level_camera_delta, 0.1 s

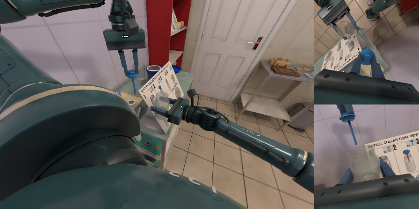R 3 304 342, -85 9 51, 51 -1 86, 64. L -93 161 366, 0 100 0, -97 1 -23, 27. Base. Head 50 42. Camera 538, 0 67 74, 100 0 0

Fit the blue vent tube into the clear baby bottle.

R500500500500500500490 L552485483499509498496 B500500500
